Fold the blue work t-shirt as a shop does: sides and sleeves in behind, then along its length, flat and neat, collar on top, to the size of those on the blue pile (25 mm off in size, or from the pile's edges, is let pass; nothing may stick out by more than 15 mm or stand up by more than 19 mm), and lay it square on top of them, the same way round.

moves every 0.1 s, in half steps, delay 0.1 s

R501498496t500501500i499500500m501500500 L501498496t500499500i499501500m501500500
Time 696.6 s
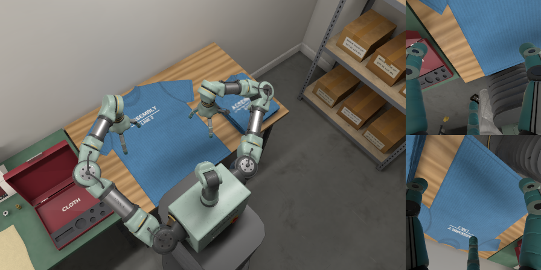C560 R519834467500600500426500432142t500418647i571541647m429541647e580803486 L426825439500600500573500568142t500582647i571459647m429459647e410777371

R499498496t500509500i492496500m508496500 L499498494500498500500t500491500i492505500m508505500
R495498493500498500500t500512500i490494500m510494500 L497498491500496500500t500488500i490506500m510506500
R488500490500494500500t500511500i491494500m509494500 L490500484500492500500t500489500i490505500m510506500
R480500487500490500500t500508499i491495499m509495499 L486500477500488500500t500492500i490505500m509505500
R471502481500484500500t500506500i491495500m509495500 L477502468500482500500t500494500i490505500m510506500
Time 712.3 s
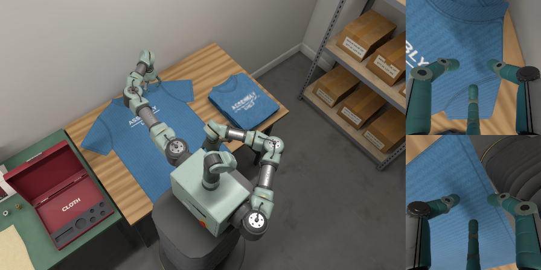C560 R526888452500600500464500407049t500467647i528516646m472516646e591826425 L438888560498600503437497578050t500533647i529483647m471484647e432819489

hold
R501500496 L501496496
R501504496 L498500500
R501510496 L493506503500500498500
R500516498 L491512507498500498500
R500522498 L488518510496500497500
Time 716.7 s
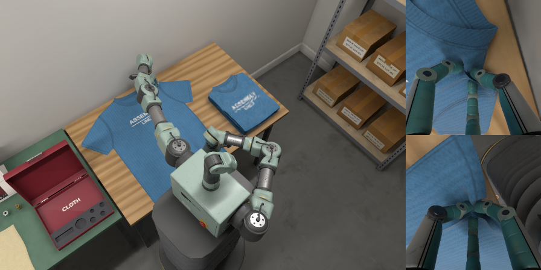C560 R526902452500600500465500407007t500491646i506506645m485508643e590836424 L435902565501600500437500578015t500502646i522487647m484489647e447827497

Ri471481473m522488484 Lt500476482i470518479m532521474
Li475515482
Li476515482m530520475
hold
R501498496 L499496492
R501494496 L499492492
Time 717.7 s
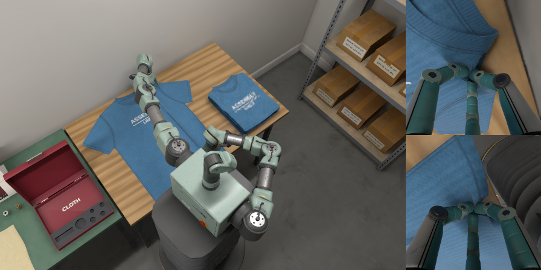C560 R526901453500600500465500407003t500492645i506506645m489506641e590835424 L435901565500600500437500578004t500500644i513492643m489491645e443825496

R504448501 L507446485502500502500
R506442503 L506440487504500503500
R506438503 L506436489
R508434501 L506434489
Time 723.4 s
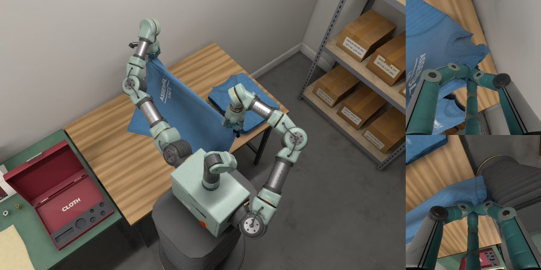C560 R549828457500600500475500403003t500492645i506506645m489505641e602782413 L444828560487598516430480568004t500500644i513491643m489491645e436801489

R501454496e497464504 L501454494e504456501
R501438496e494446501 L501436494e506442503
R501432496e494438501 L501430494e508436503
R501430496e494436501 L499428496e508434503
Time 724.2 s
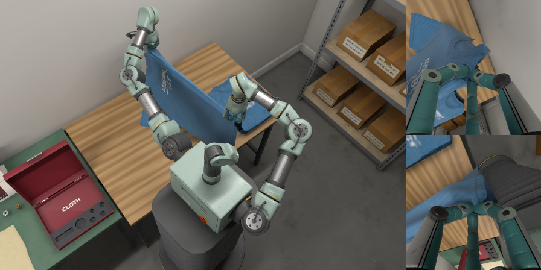C560 R549811458500600500475500403003t500492645i506506645m489505641e602766413 L444811560487598516430480568004t500500644i513491643m489491645e436785489

R501450494e499452504 L499448494e500450502
R501466494e501466506 L499464494e498464502
Re501484504
hold
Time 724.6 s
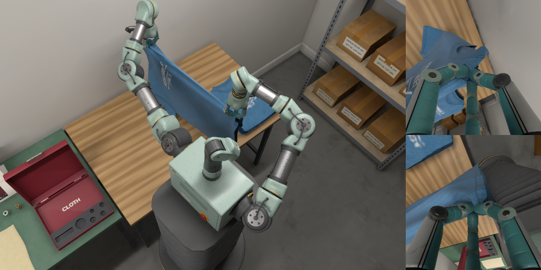C560 R549803457500600500475500403003t500492645i506506645m489505641e602758413 L444803560487598516430480568004t500500644i513491643m489491645e436777489

hold
hold
hold
hold
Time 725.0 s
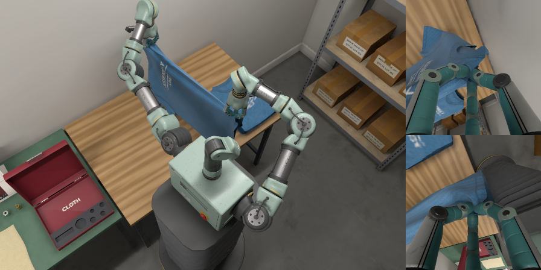C560 R549803458500600500475500403003t500492645i506506645m489505641e602758413 L444803561487598516430480568004t500500644i513491643m489491645e435776489

R501492494 L501490492
R503488492 L503488492502500498500
R508480491502500498500 L508480491
R514472488505500497500 L512472488505502497500
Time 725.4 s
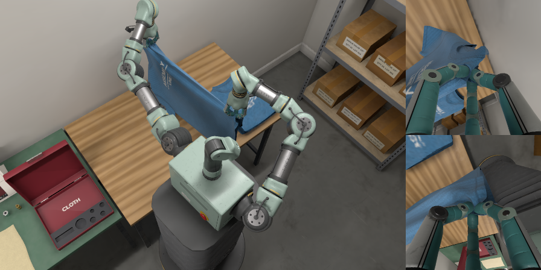C560 R549803457500600500475500403003t500492645i506506645m489505641e602757413 L445803560488598516430480568004t500500644i513491643m489491645e435776489

R519464483507500493500 L517460485505502495500
R526456480508502491500 L523452482505502493500
R531446475510502491500 L530442479506502489500
R537438472510502489500 L536436478506502489500
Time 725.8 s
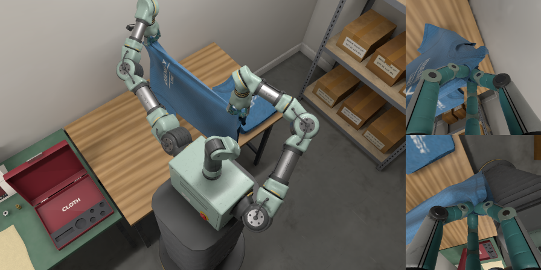C560 R552798456503600503475504403003t500492645i506506645m489505641e604753410 L447798559490598518430480568004t500500644i513491643m489491645e435774489

R546432469512500488500 L545430473508502487500
R552428466513500486500 L552426470509502485500e506464491
R559428461514500486500 L559424465509504483500
R564430458514502486500 L563428464509504481500
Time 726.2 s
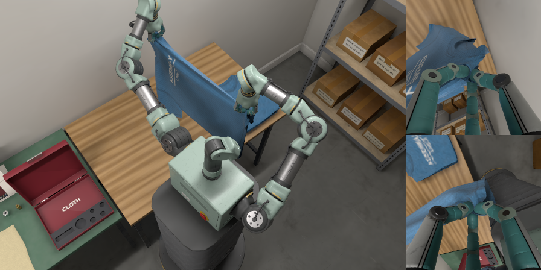C560 R560786452511599511475513404003t500492645i506506645m489505641e607744402 L456787556499597523429483568004t500500644i513491643m489491645e436770488

R568436457514502486500 L567434463509504481500
R572442457513500486500 L571440461509502481500
R574448456513500484500 L574446460509502481500
R578452456513500484500 L578450458509502481500
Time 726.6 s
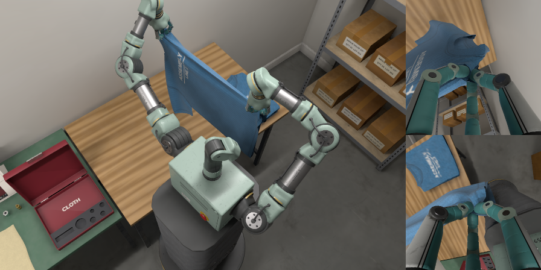C560 R572776445518597519476523406003t500492645i506506645m489505641e612736391 L467776550509596528429487569004t500500644i513491643m489491645e436765486

R581454455513500486500 L580452457508502479500e508492501
R583456453513500486500 L582454457508502479500
R583460453512500488500e541492428 L583458455505502481500
R583466455512500488500 L583464455505502481500
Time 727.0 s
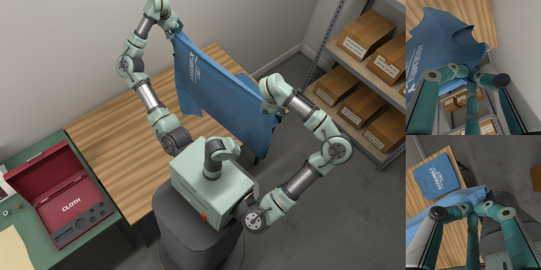C560 R585769439526593526479532408003t500492645i506506645m489505641e619732378 L481769544520593532428491569004t500500644i513491643m489491645e437764487

R580472459510500488500 L578470458505502483500
R573476464510500489500 L571476463505502483500
R564482466508502491500 L562482468504502487500
R554486470507502493500 L554486470504502487500
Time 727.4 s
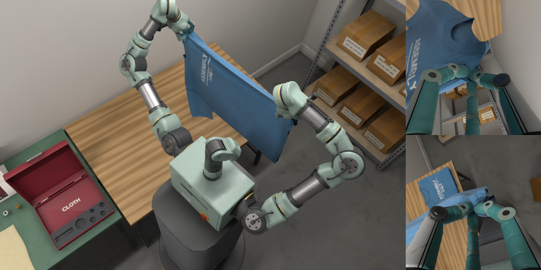C560 R599764433531589532481539410003t500492645i506506645m489505641e625731366 L494764538529589535428496570004t500500644i512491643m489491645e440763488

R545490473505500493500 L545488473502502490500
R536492478505500495500 L536490478502502490500
R527494484 L527492482
R518496489502500498500 L518494489
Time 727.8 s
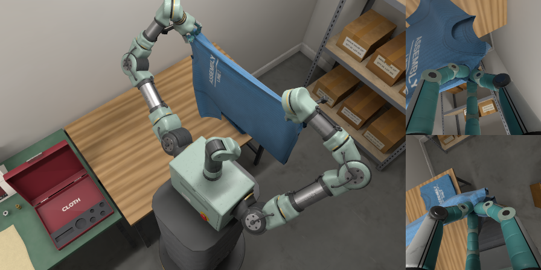C560 R606763430534587535482542411003t500492645i506506645m489505641e629732358 L501763535533587535429499570004t500500644i512491643m489491645e442764489

R510496491
hold
hold
hold
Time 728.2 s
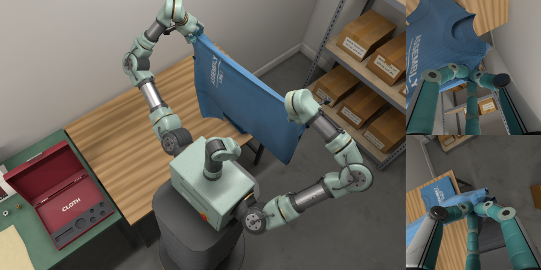C560 R608763429535587535482543412003t500492645i506506645m489505641e630733356 L503763534535587535429499571004t500500644i512491643m489491645e442764490

B500499503
B500495514
B501488530
B502481547
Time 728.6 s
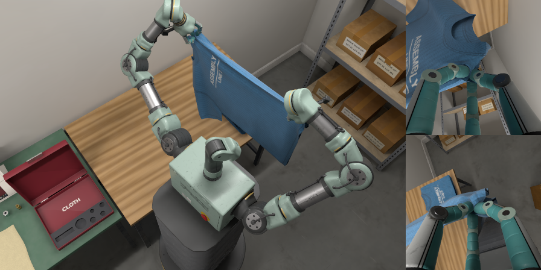C560 R607763431534587536484543411003t500492645i506506645m489505641e630733357 L500763533534587536428500569004t500500644i512491643m489491645e441764489

B503476561
B503473570
B503471575
L498498498 B503471574
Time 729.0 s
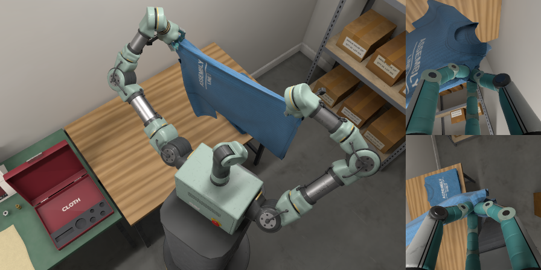C560 R604763438527587541499543410003t500492645i506506645m489505641e638733369 L481763521527587542417499556004t500500644i512491643m489491645e431764470

Rm522489485 B503473570
B502477560
B502482547
B501488530
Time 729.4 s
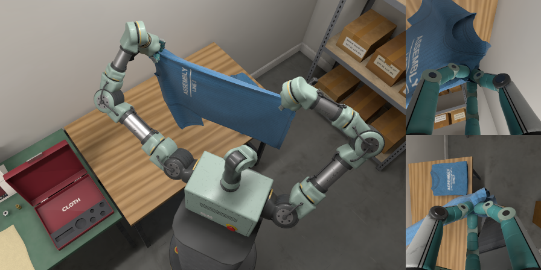C560 R598763447519587546516543411003t500492645i505506645m489505641e644733386 L462763506519587546408500540004t500500644i512491643m489490645e422764445

B501495514
B500499508
B501499513
B502498524
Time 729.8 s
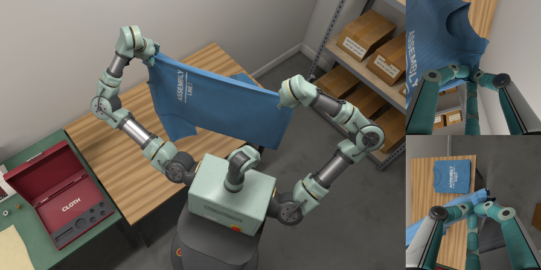C560 R596763449517587546520543412003t500492645i505506645m489505641e646733391 L457763501517587547406499535004t500500644i512491643m489490645e420764437

B503498535
B503497544
R505498497 B504496553
B505496561
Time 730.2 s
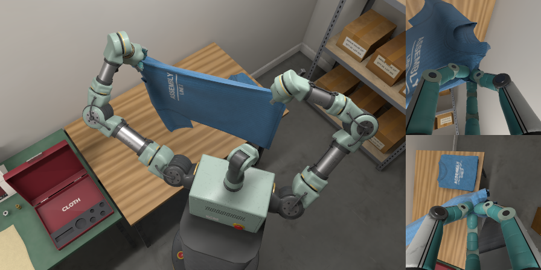C560 R587763455512587548529543415003t500492645i505506645m489505641e644733401 L444763493512587548403500526004t500500644i512492643m489490645e414764427

B505496568
B505496574
B506495580
B507495584
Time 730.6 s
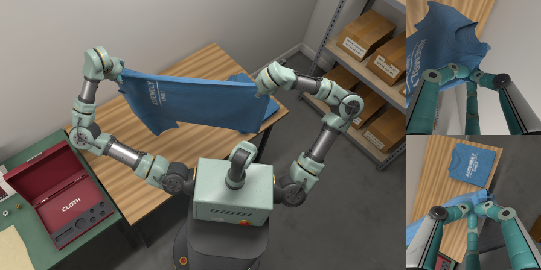C560 R570763464503587549545543422003t500492645i505506645m488504641e636733421 L422763474503587550400500507004t500500644i512492643m489490645e406764404

B507494587
B507495588
B507494589
B507495587
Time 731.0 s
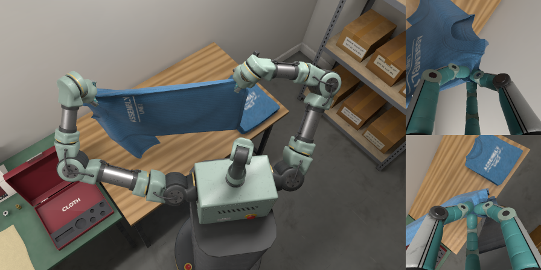C560 R547763471491587549562543435003t500492645i505506645m488504641e621733444 L401763445491587549402500482003t500500644i512491643m489490645e402764374

B506495586
B506495582
B506495578
B506495572
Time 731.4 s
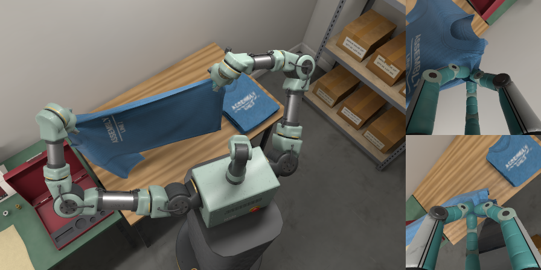C560 R523763471480587545576543451003t500492645i504507645m488504641e601733463 L387763412480587546408500460003t500500644i512491642m489490645e405764343

B505496566
B504496558
B504497550
B503497541
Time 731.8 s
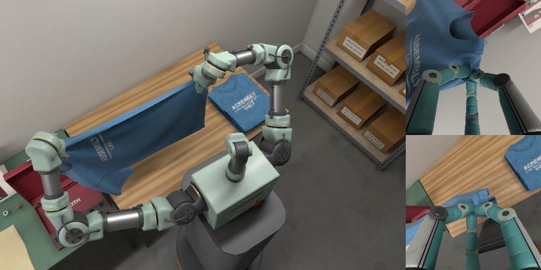C560 R505763469472587541583543465003t500492645i504507644m488504641e583733475 L382763386472587541417500444003t500500644i511491642m489490645e412764320

B502498531
B501499521
B501499511
hold
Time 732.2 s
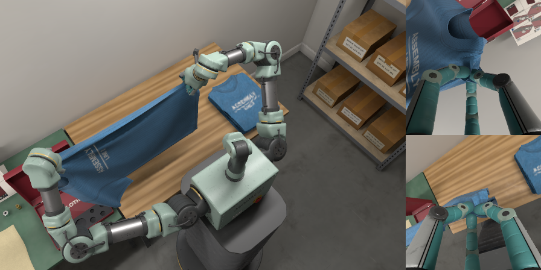C560 R498763466469587539586543472003t500492645i504507644m488504641e573733479 L382763374469587539422500438003t500500644i511491642m489490645e418764309

hold
hold
hold
hold
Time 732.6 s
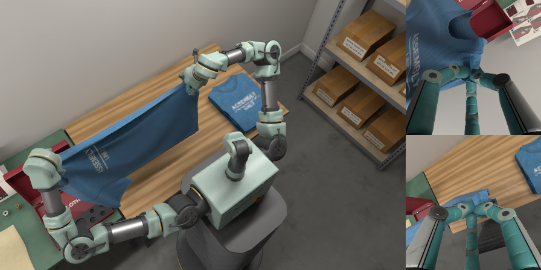C560 R498763466469587538586543472003t500492645i504507644m488504641e572733480 L382763374469587539422499438003t500500644i511491642m489490645e418764308

hold
L504496499
hold
hold
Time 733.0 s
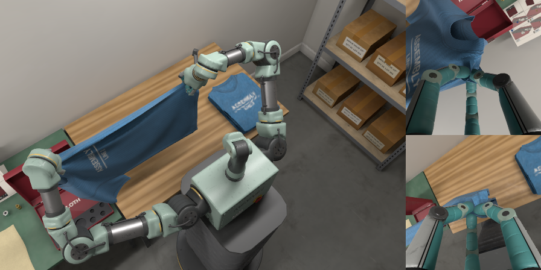C560 R497763466469587538586543472003t500492645i504507644m488504641e572733480 L382763374469587539422500438003t500500644i511491642m489490645e418764308

hold
hold
hold
hold
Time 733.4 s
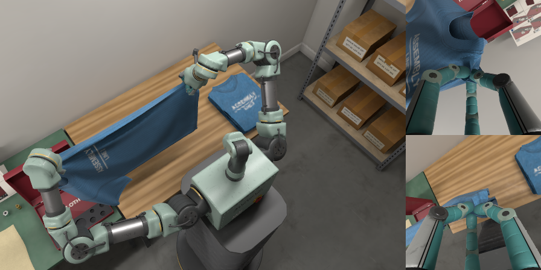C560 R498763466469587538586543472003t500492645i504507644m488504641e572733480 L382763374469587539422500438003t500500644i511491642m489490645e418764308

hold
hold
hold
hold
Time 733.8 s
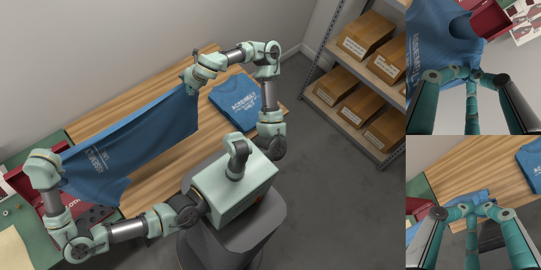C560 R497763466469587538586543472003t500492645i504507644m488504641e572733480 L382763374469587539422500438003t500500644i511491642m489490645e418764308

hold
hold
hold
hold
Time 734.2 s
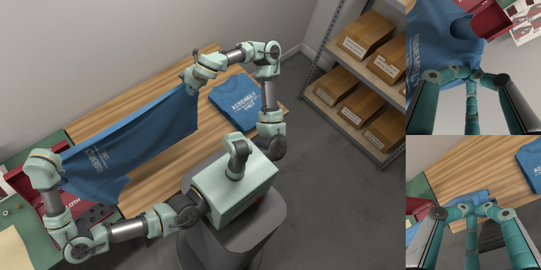C560 R497763466469587538586543472003t500492645i504507644m488504641e572733480 L382763374469587539422500438003t500500644i511491642m489490645e418764308

hold
hold
hold
hold
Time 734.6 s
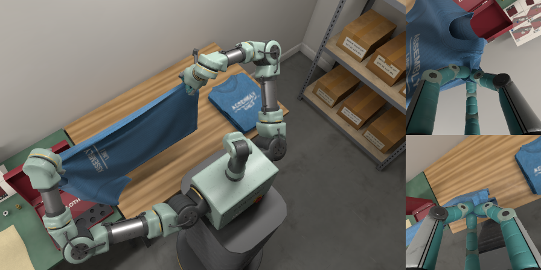C560 R497763466469587538586543472003t500492645i504507644m488504641e572733480 L382763374469587539422500438003t500500644i511491642m489490645e418764308

hold
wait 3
R506498503 L504496503
R505498507 L505496507
R506498515 L506496513502500502500
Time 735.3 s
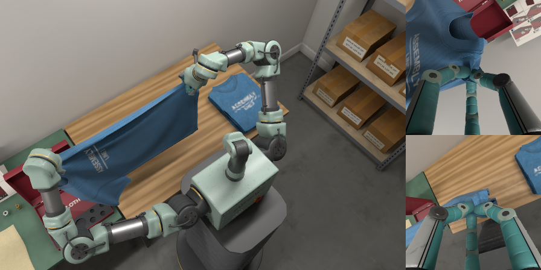C560 R497763466469587538586543472003t500492645i504507644m488504641e572733480 L382763374469587539422500438003t500500644i511491642m489490645e418764308

R506498523502500502500 L507496521
R509498532504500503500 L507498532504500503500
R509498542 L510496540504500503500
R509498552506500503500 L510496550506500503500
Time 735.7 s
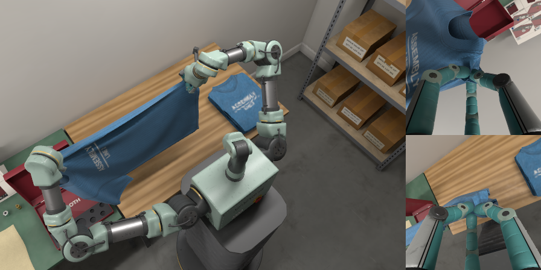C560 R498763469468586539586544473003t500492645i504507644m488504641e574734481 L382763377468586539422499438003t500500644i511491642m489490645e418764310

R510498561505500505500 L510496559505500505500
R510498571507500505500 L509498568507500505500
R509498579507500507500 L508498576507500505500
R507500588509500508500 L508498585509500506500
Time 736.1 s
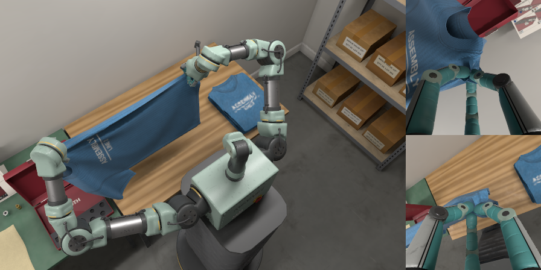C560 R499763479466585541585546474003t500492645i504507644m488504641e578736483 L383763386466584542422499438003t500500644i511491642m489490645e416763315

R506500596511500508500 L506498594509500508500
R505500606513500508500 L505500604511500508500
R501500614512500510500 L500500611512498510500
R496502623514500511500 L494502621514498511500
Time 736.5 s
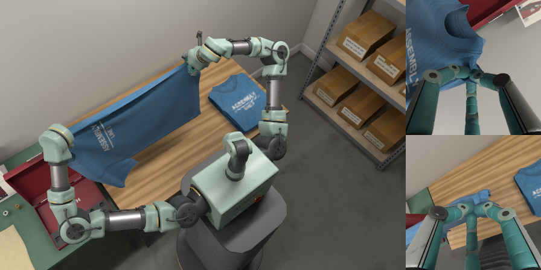C560 R499763494463581546583551477003t500492645i504507644m488504641e583741487 L383763402463581546422499438003t500500644i511491642m489490645e414762323

R492502631516500513500 L491502626516500513500
R485504635518500513500 L486502633518500513500
R481504639518500513500 L479504636518500513500
R473506637518500515500 L471504637520500515500
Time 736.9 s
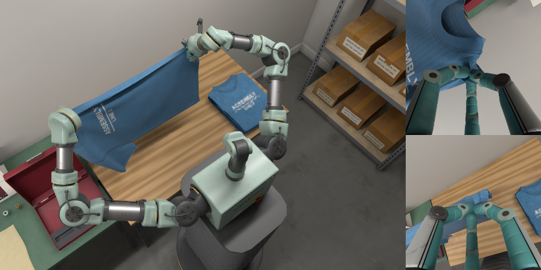C560 R496764516458575552579558481003t500492645i504506644m488503641e586748491 L381764422458575552422500437003t500500644i511491642m489490645e411763337

R467506636520500515500 L465506634520500515500
R461508633520500515500 L462508631520500515500
R458510629522500516500 L458510627520500515500
R457514621520500515500 L457514621520498515500
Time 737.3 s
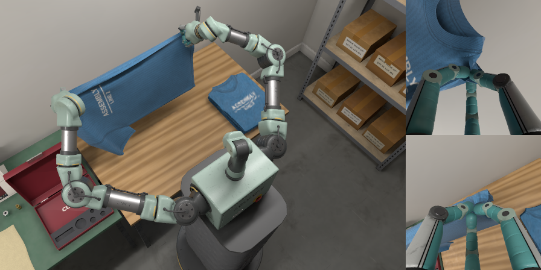C560 R491765539452566558575565487003t500492645i504506644m488503641e583756495 L375765445453566559422500438003t500500644i511491642m489490645e410766352

R459516613520500515500 L457516612520498515500
R458516605518500515500 L458516605518498515500
R459516597518500515500 L458516594518500515500
R461514587516500515500 L459514586516500513500
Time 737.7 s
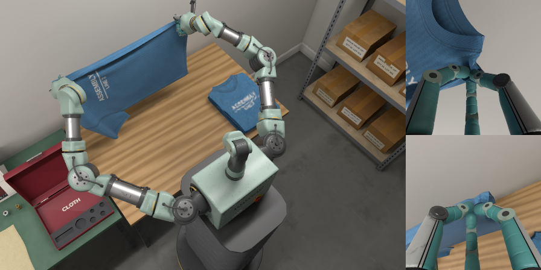C560 R483768559448556565569572494002t500492645i504507644m488503640e575763498 L368768466448555565422500437003t500500644i511491642m489489645e412771367

R463514577516500513500 L461514577516500513500
R464510567514500511500 L462512569514498513500
R468510559512500510500 L466512559512498512500
R471508550511500510500 L469510550511498510500
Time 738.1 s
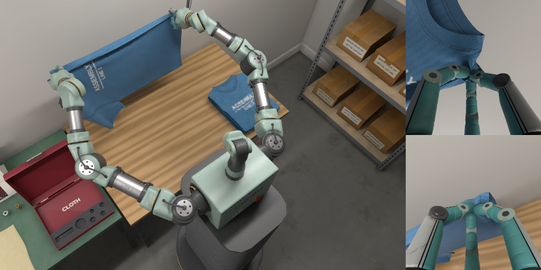C560 R476771573444546569564577501002t500492645i504507644m488502640e566769498 L361771480445546569422500438004t500500644i511491642m489489645e415775379

R475508542509502508500m522492486 L475508540509500508500
R480506533507502507500 L479506531507500505500
R486504524507502505500 L484504524505500505500
R491502515 L489502516505498505500
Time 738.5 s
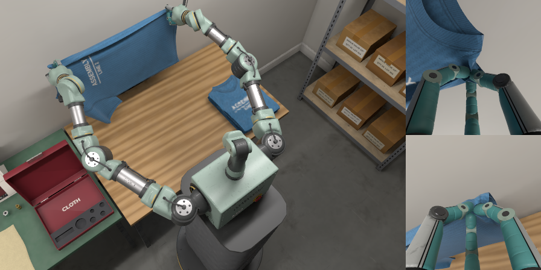C560 R471773582442541571561579504002t500492645i504507644m488502640e557772497 L356773488443540572422500438004t500499644i511491642m489489645e418777387

R495502507504500503500 L494500509
hold
hold
R505496495
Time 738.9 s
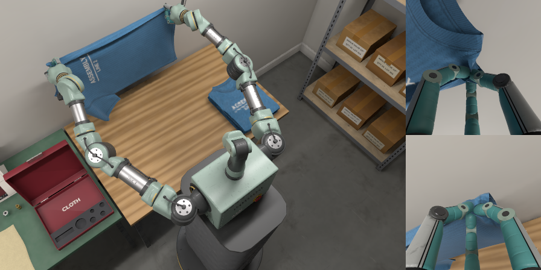C560 R469773585442538572560580506002t500492645i504507644m488502640e553773496 L354773492442538572422500437004t500499644i511491642m489489645e420778391

hold
hold
hold
hold
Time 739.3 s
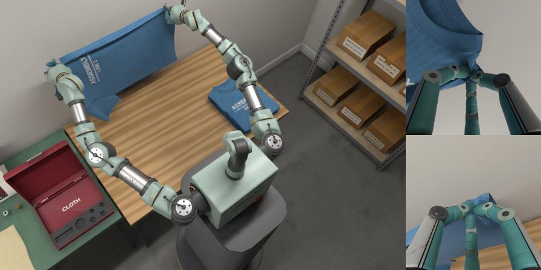C560 R469773585442538572559580506002t500492645i503507644m488502640e553773496 L354773491442538572422500437004t500499644i511491642m489489645e420778391

hold
hold
hold
hold
